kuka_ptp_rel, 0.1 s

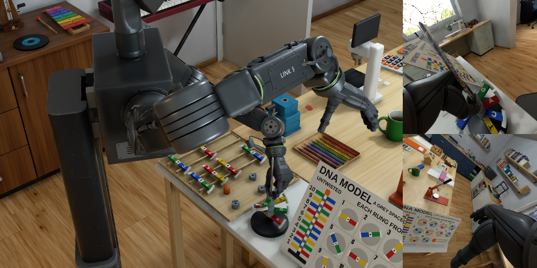R joints -7 126 25 120 102 -57 48, 461 -275 607, 0 0 -100, 100 0 0, 81, tips 13 -10 103, 18 89 104, 3 89 105, -11 90 102, -24 88 86. L joints 31 31 -59 80 84 -55 -41, 423 66 128, -29 -12 -95, -34 94 -1, 12, tips 13 -22 104, 13 -54 105, 6 -38 53, -8 -35 48, -18 -35 43. Torso joints 900. Base. Camera 28 -1148 1266, 12 80 -58, 98 -18 -4

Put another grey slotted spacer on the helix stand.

L: PTP_REL {A1 0.12, A2 0.01, A3 0.04, A4 0.03, A5 0.03, A6 -0.13, A7 0.08}
L: GRIP(0.0)
L: SET_thumb({thumb_x -0.4, thumb_y 10.9, thumb_z 2.5})
L: SET_index({index_x -1.3, index_y -10.7, index_z 3.6})
